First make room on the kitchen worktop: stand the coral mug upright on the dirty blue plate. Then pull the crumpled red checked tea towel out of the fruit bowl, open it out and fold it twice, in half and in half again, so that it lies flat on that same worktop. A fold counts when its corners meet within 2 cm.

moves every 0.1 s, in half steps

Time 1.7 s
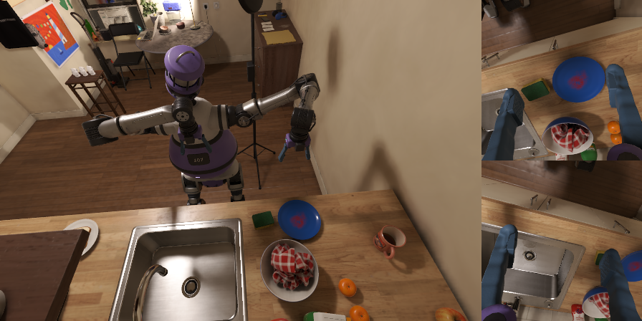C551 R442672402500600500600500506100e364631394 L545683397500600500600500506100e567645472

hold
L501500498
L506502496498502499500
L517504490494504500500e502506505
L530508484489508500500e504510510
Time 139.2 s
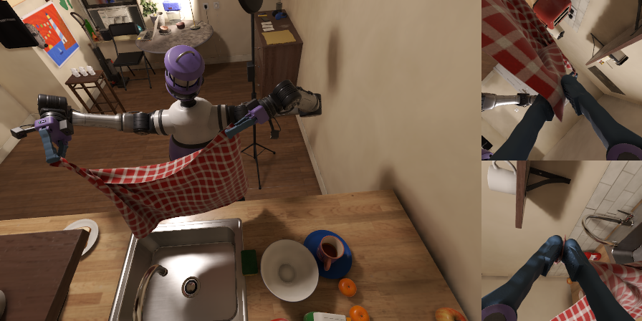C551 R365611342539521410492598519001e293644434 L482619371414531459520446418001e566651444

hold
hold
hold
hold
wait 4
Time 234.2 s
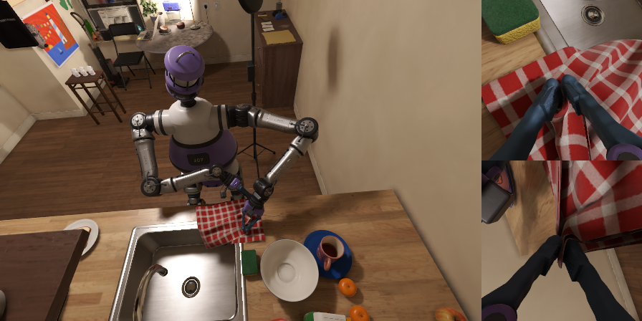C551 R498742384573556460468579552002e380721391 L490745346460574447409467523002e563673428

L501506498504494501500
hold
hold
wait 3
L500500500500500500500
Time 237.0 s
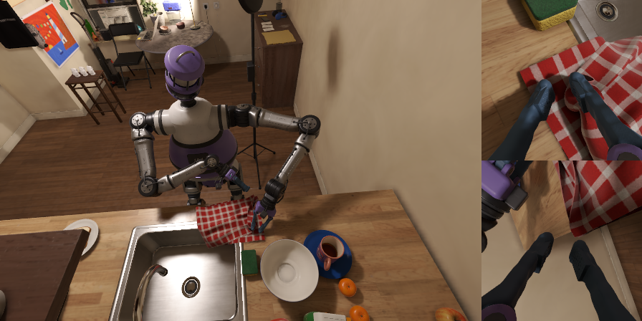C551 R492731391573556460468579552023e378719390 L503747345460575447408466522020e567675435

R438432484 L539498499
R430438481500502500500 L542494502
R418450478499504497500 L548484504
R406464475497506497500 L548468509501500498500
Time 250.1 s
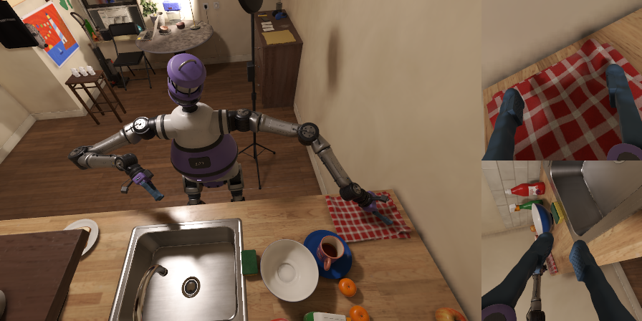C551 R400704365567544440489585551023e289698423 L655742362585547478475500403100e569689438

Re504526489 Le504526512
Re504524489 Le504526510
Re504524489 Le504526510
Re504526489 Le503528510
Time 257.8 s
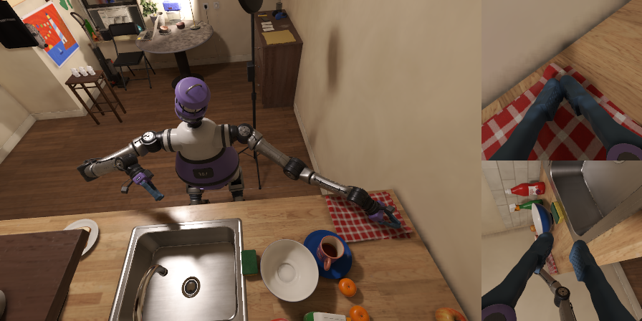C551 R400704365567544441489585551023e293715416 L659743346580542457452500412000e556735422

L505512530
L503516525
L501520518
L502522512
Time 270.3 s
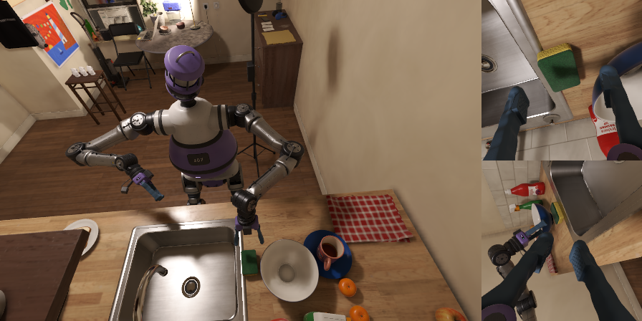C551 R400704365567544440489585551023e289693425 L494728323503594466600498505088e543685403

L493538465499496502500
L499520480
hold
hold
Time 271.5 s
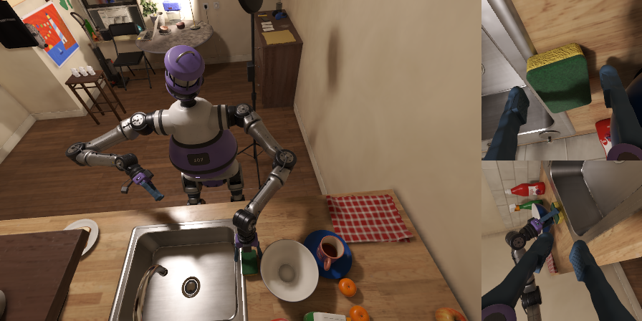C551 R400704365567544440489585551023e289693425 L493746314503594466600499506088e536693400

L500530489497502501500e496504499
L500516494e500500500
L503504499500500500500
hold
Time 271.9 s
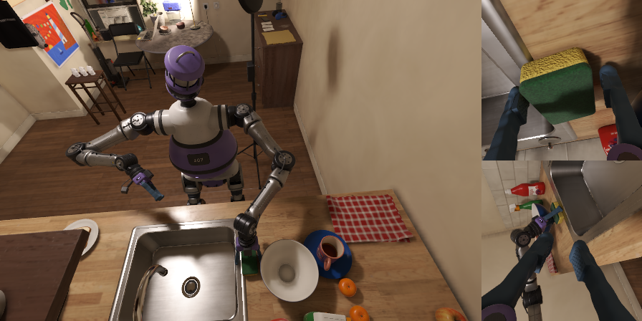C551 R400704365567544440489585551023e289693425 L494750312502594465600500506088e535694399

hold
L498500499500500500460
L500500500500500500460
L500498500500500500460
L500498500500500500460
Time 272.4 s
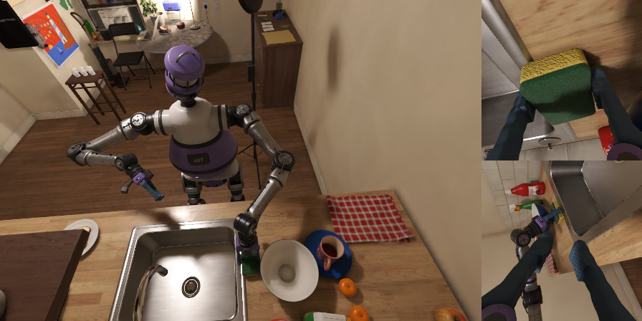C551 R400704365567544440489585551023e289693425 L494750312502594466600500506053e535694399

hold
hold
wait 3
L500500500500500500497
hold
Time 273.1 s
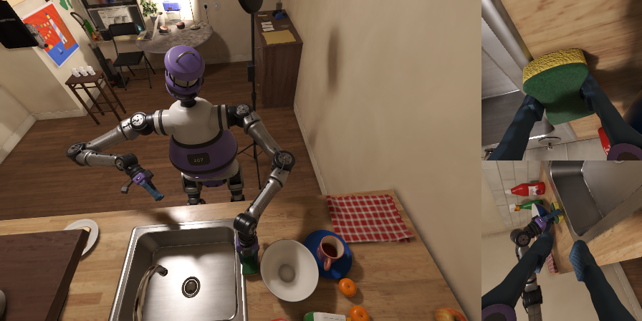C551 R400704365567544440489585551023e289693425 L494750312502594466600500506037e535694399

hold
L500480511
L500460522500502500500
L507456531500514500500
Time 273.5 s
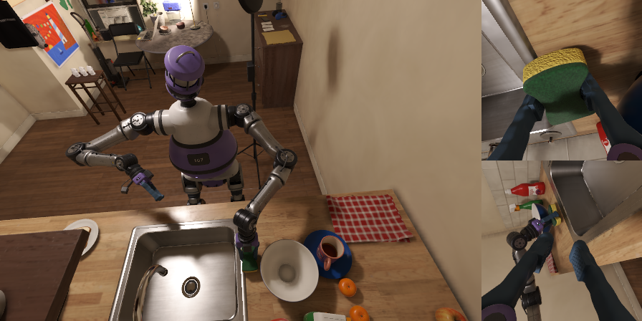C551 R400704365567544441489585551023e289693425 L494744315502594465600500504037e537693400

L510470539500526500500
L517486539500532500500
L519496538500534500500
L519500538502536501500
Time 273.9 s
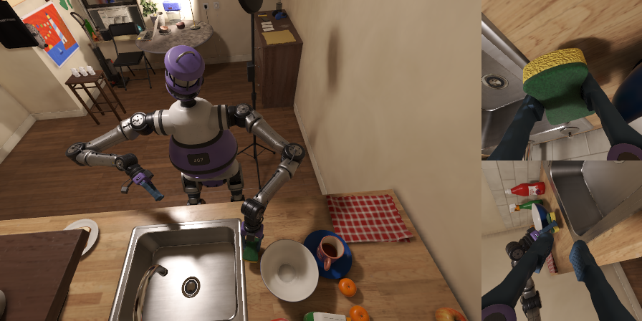C551 R400704365567544441489585551023e289693425 L497741324493594466598499479037e546691407

L517502537502536501500
L518502535500536500500
L519500538500536500500
L519500538502536501500
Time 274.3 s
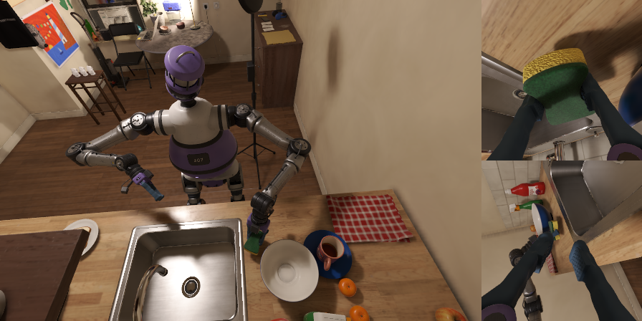C551 R400704365567544441489585551023e289693425 L501741332484594469588499453037e554692415

L517500537502536501500e528490533
L518502535500536500500
L520500536500536500500
L521502539500536500500
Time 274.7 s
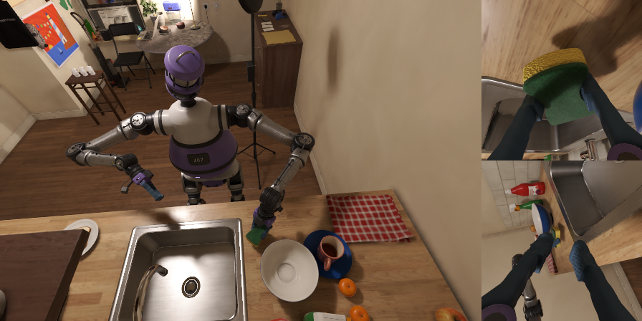C551 R400704365567544441489585551023e289693425 L505741341476594474572499431037e560691422

L519500538500536500500
L519500538502536501500
L518502540503536499500
L519502538501536498500
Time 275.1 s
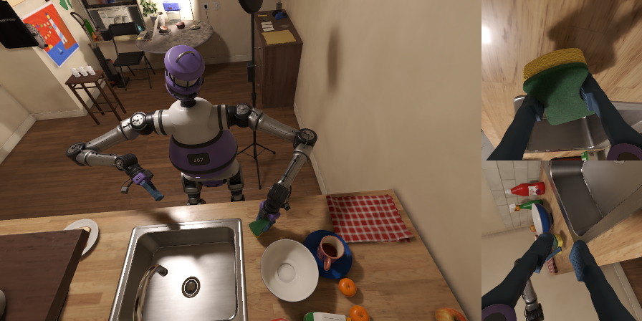C551 R400704365567544441489585551023e289693425 L510742349471594482550499414037e564690429

L517502537500536500500
L517504537500536500500
L514508536500534500500
L503520525502526501500
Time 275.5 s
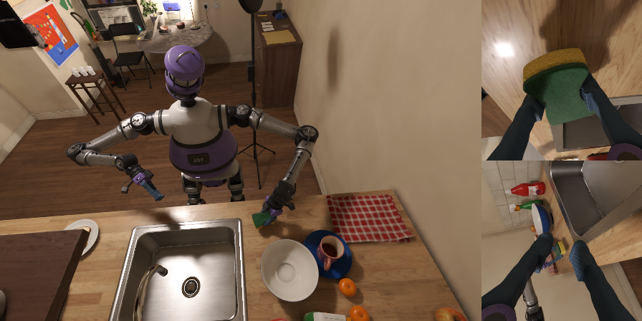C551 R400704365567544440489585551023e289693425 L513743357467594490527499404037e566690434

L492532514502516501500
L483536504500508500500
L483532500
L490518498
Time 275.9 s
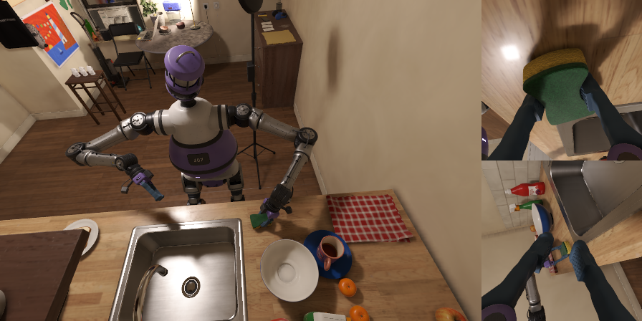C551 R400704365567544440489585551023e289693425 L510750358466594492521499402037e566693433

L496506499
hold
hold
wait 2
L500500500500500500540
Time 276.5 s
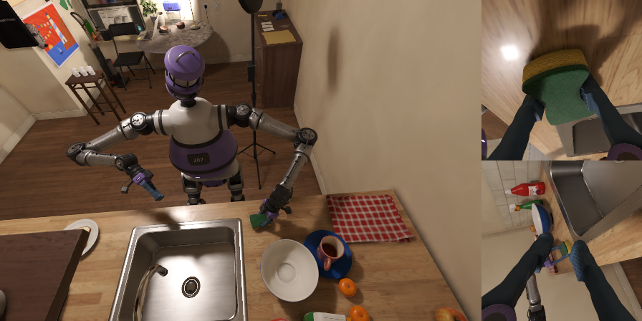C551 R400704365567544440489585551023e289693425 L510750358466594492521499402037e565693433

L500500500500500500540
L500500500500500500540
L500500500500500500523
hold
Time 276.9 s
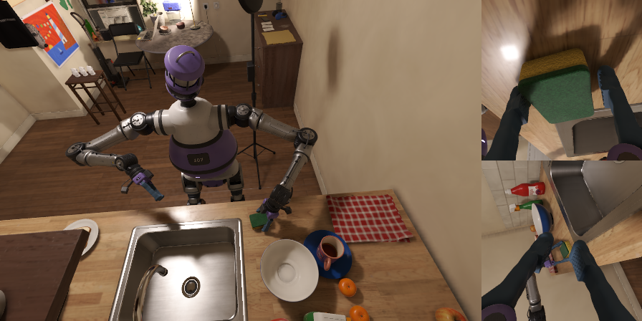C551 R400704365567544440489585551023e289693425 L510750358466594492521499402083e565693433

L500500500
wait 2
L508480501
L516458502
L527440502500502496500e508472507
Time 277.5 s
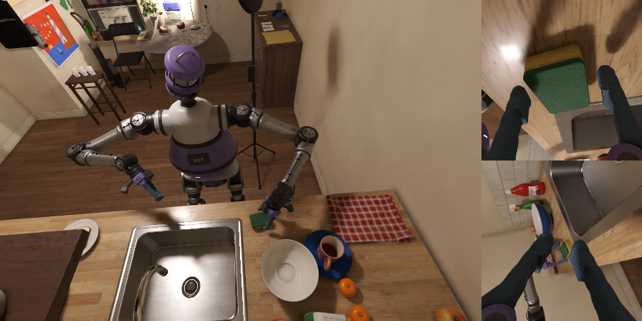C551 R400704365567544440489585551023e289693425 L512744358467594492521499402083e566692434

L536434502499506491500
L545444496498512484500
L549462492496516477500
L548474487496518473500
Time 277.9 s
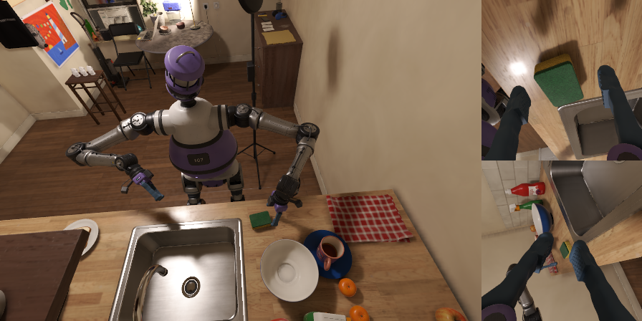C551 R400704365567544440489585551023e289694425 L522733357479597492511494401083e567686434

L546482486497520471500
L545486486497520471500
L545486484494518472500
L547486484494518472500
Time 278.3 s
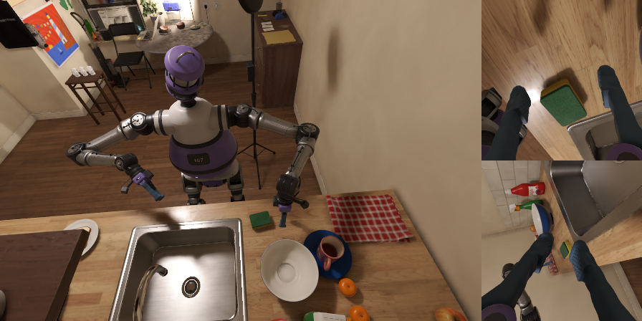C551 R400704365567544440489585551023e289694425 L532730354499600490495490401083e566684432

L547486484497520471500
L546490482496520473500
L548494478495522474500
L550498477495524474500
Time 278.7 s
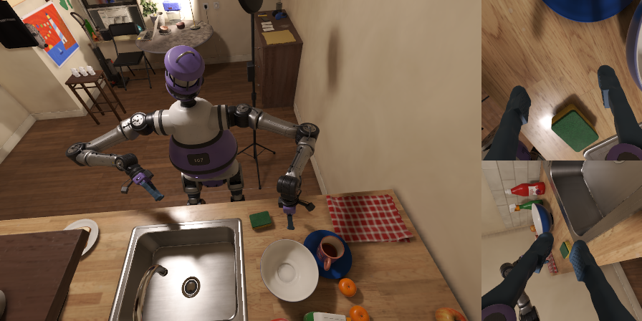C551 R400704365567544440489585551023e289694425 L543728349517597486476490403083e565683430

L550502473497524475500
L551508469496524477500e498494495
L552514467498526478500
L553514465498526478500
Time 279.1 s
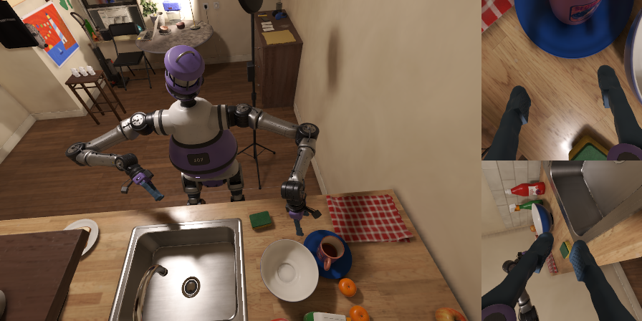C551 R400704365567544440489585551023e289693425 L554730343530593480457495410083e565682429

L550516466497526480500
L545514469499524482500
L536510476499520487500
L519506486499512491500
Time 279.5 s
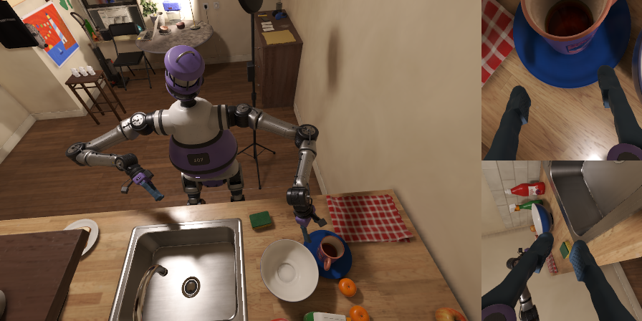C551 R400704365567544440489585551023e289693425 L563732336537589474442500418083e564683428

hold
L500500500498500499500
hold
L500502500500500500460
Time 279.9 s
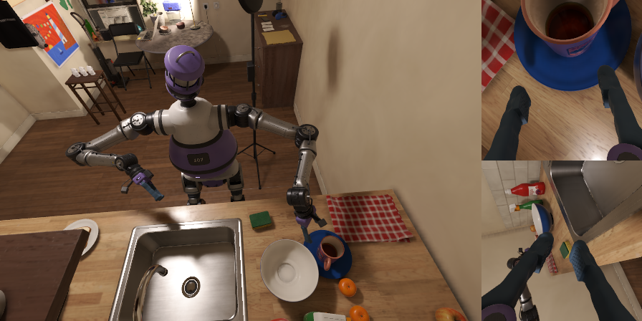C551 R400704365567544440489585551023e289693425 L563733336538588473442500419083e564683428

L501512498500500500460
L503522499500500500460
L503526497500500500460
L503526497499500502460
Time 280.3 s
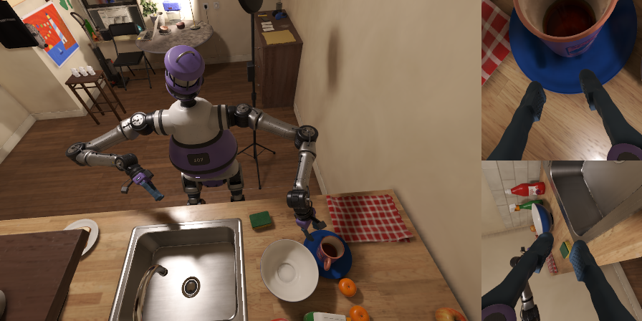C551 R400704365567544440489585551023e289693425 L564737336538588473442500419042e564685428

L503526497499500502460
L504526500500500500464
L503526497
L503526497
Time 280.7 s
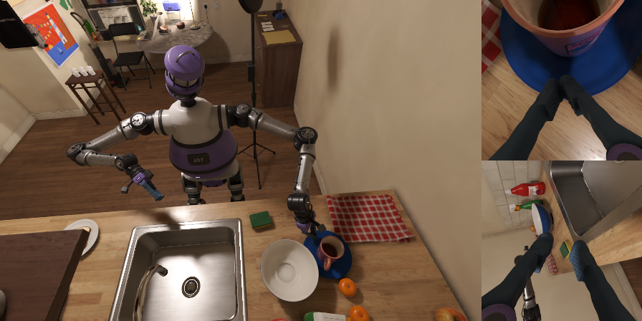C551 R400704365567544440489585551023e289693425 L565743335538589473442500419000e563687428

L503524497
L503522499
L500514500
hold
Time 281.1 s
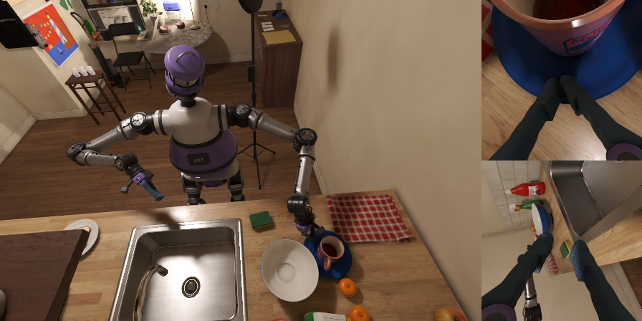C551 R400704365567544440489585551023e289693425 L565747335538589473442500419000e563688427

hold
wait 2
L500502500
L500504500
L500506500
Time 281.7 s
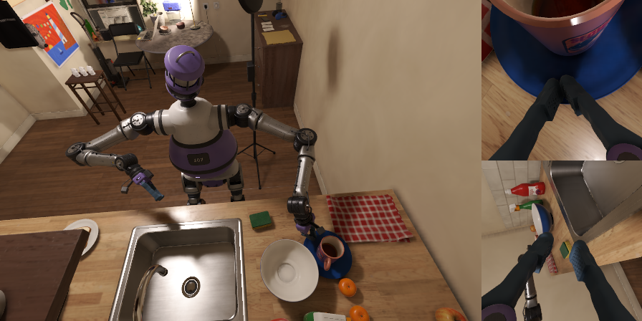C551 R400704365567544440489585551023e289693425 L565747335538589473442500419000e563688427

L495506507
L485506520
L478506534
L475506540
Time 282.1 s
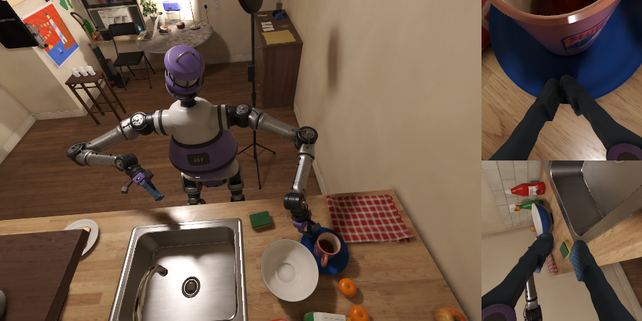C551 R400704365567544441489585551023e289693425 L562747340538588472442500419000e564688430

L475506540
L475506540
L474506539
L473506541
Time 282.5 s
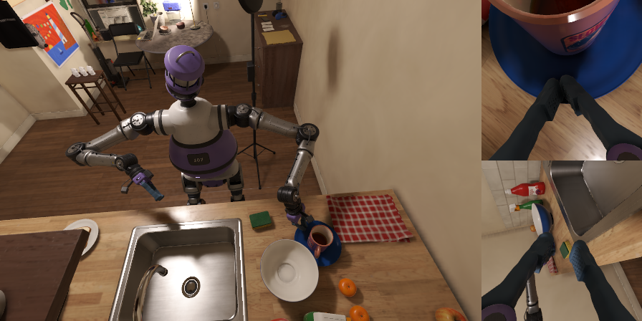C551 R400704365567544441489585551023e289693425 L556747347538588472442500419000e567688435

L473508541
L475508540
L474508539
L474508539
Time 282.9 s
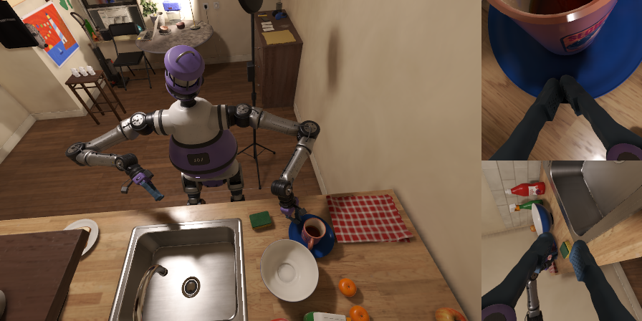C551 R400704365567544441489585551023e289693425 L551747355538588472442499419000e569688439

L473508541
L475508542
L475508542
L475506540
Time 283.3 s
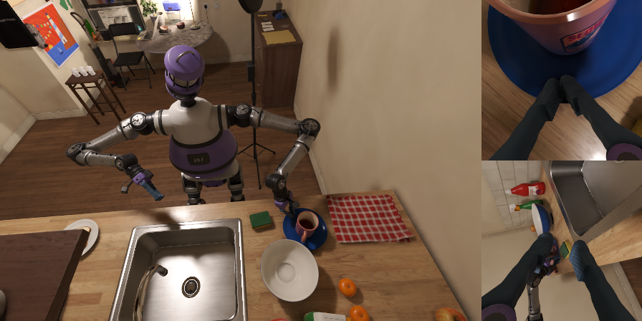C551 R400704365567544440489585551023e289693425 L545747363538588472442500419000e570687443

L475506540
L474506539
L474506539
L476506538
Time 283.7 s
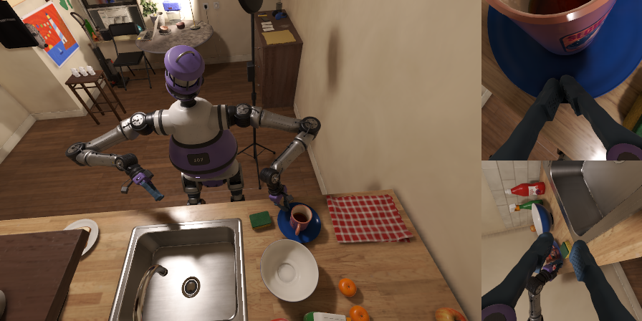C551 R400704365567544441489585551023e289693425 L540747371538588472442499419000e571687446

L482506529
hold
hold
hold
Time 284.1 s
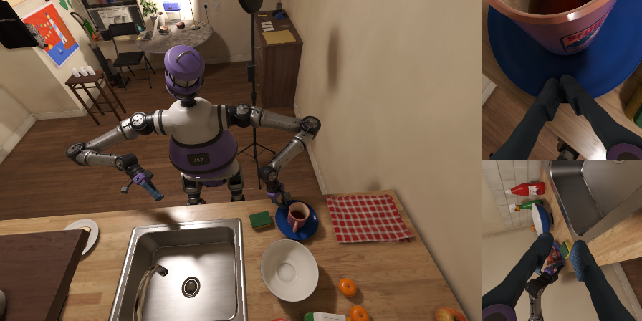C551 R400704365567544440489585551023e289693425 L538747374538588472442500419000e571687447

L495486513
L492466525
L495446528500498500500
L503438529
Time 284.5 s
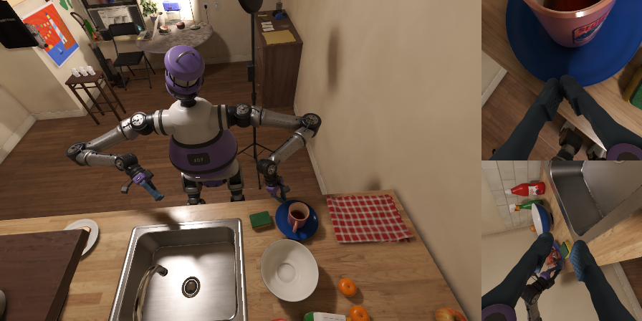C551 R400704365567544440489585551023e289693425 L537739379538589473442500418000e572685450

L530434527502494501500
L559436524502490501500
L579446519502490501500
L589458510501490503500
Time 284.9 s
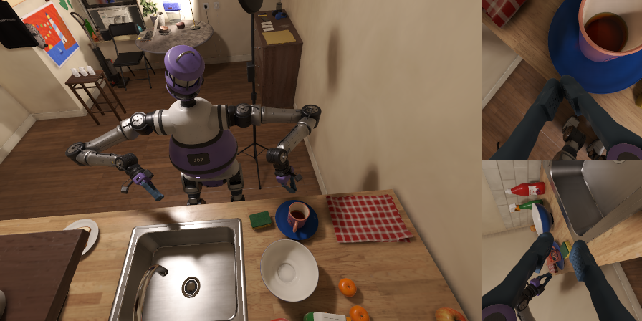C551 R400704365567544440489585551023e289693425 L551726383539589476447500415000e574681461

L595476495503490503500
L598496481504492501500
L598510475502494501500
L597518472500494500500
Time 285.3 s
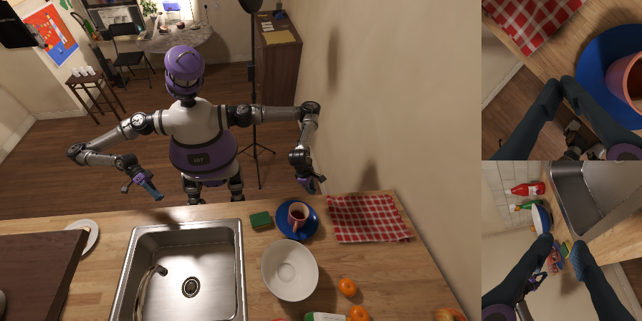C551 R400704365567544441489585551023e289693425 L572725379538590480453501412000e574680467

L597520472500496500500
L594522469500496500500
L587528466500496500500
L580534463500498500500
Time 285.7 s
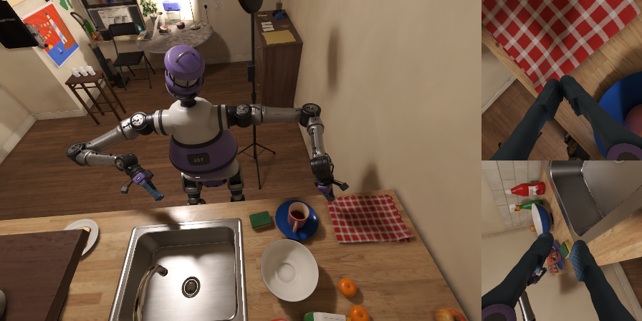C551 R400704365567544440489585551023e289693425 L592731373537591482455501410000e574681463

L571538462
L566542460
L558544463e496508457
L548544466
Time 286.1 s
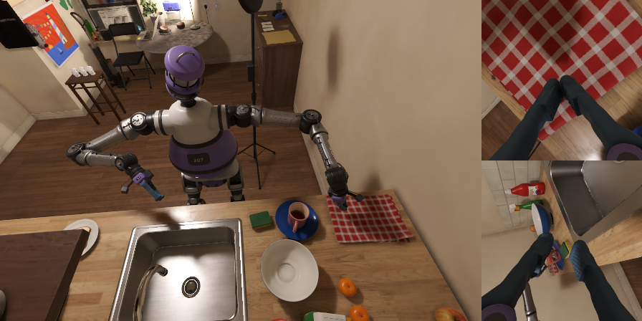C551 R400704365567544440489585551023e289693425 L606739365537591482456501410000e573683454

L531542476
L513542490
L503540497
L499534497
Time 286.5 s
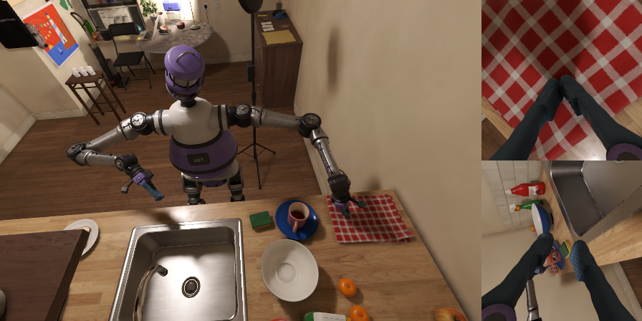C551 R400704365567544440489585551023e289693425 L609748363537591482455501411000e572685450

L498520499
L500506500
hold
hold
L500502500
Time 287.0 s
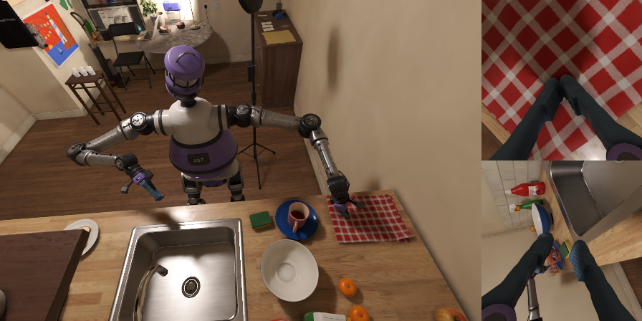C551 R400704365567544440489585551023e289693425 L609750362538591482455500411000e572686450

hold
L500504500
L498506499
hold
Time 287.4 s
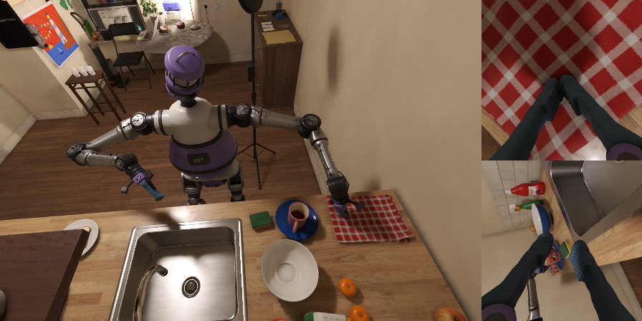C551 R400704365567544440489585551023e289694425 L609751362538591482455500411000e572686450

L500504500
L494504500
L481504499500498500500
L472504500500496500500
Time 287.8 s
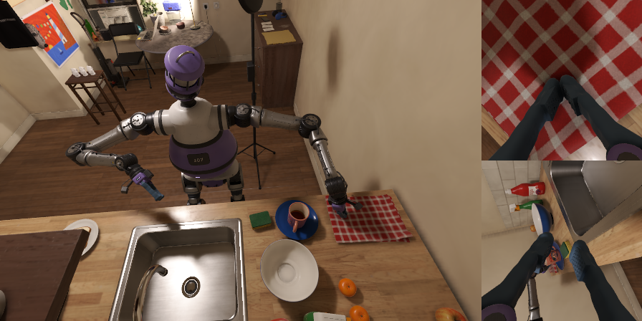C551 R400704365567544440489585551023e289693425 L607751362538591482456500410000e572686450

L468504500502494501500
L467504502
L468504500500496500500
L470506501499496502500
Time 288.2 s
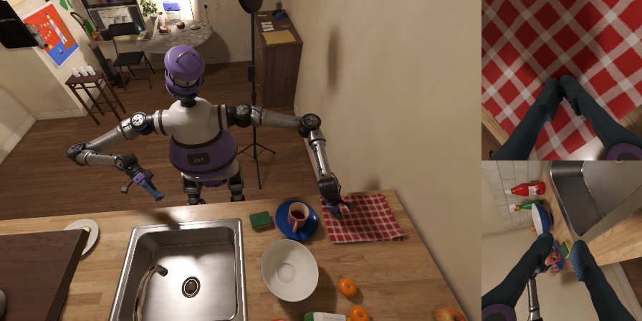C551 R400704365567544440489585551023e289694425 L600751362539591483459500409000e572686450

L470506501499496502500
L478506502
L489506500502498501500
hold
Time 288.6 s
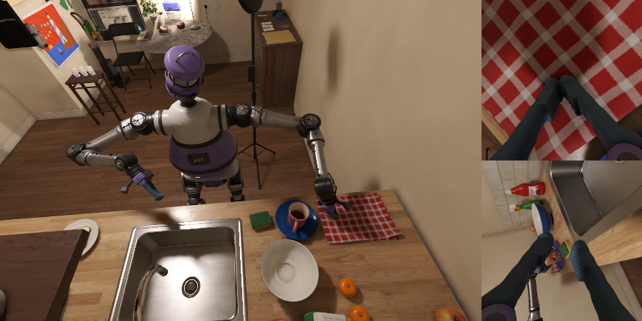C551 R400704365567544440489585551023e289694425 L597751363539591484461500408000e572686450

hold
L500482500
L504458500500500500500
L513436499494496498500
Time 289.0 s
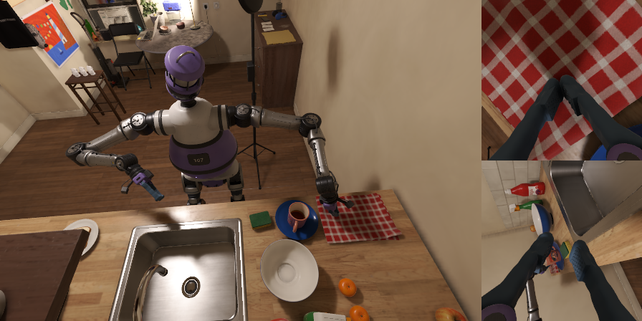C551 R400704365567544440489585551023e289694425 L597745362539591484461500408000e572686451

L520428497488492497500
L533434494481486494500
L542444491473480491500
L548448489468478489500
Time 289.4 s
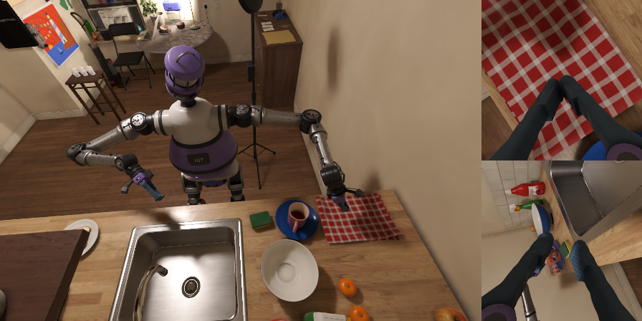C551 R400704365567544440489585551023e289693425 L605731361546585474472486405000e573683455

L548448489468478489500
L547448491468478489500
L547448491468478489500
L548450489468478489500
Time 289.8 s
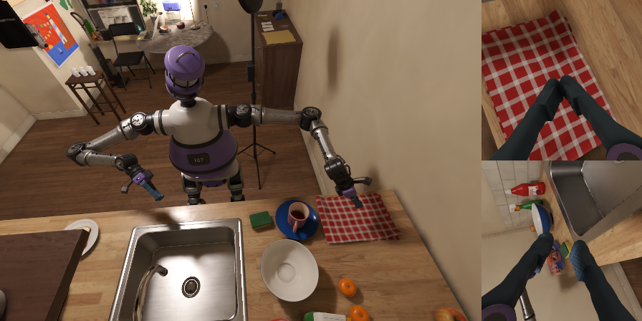C551 R400704365567544440489585551023e289693425 L615719359558573463487464408000e574682458

L548452489467478491500
L548452489464478492500
L550454488464480494500
L550456488464482494500
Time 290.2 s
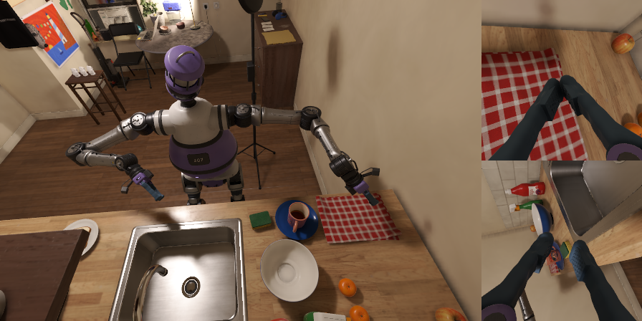C551 R400704365567544440489585551023e289693425 L626709356567559456498441419000e574682459

L550458488463484496500
L551460486462486498500
L552462484461486500500
L552466484461488500500
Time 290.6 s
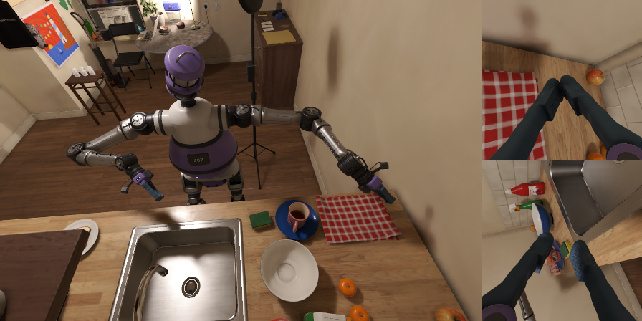C551 R400704365567544440489585551023e289693425 L638700353573545449506421440000e574682458

L550468483461490500500
L551466486461490501500
L551466486461490501500
L550466483461488501500e496498473
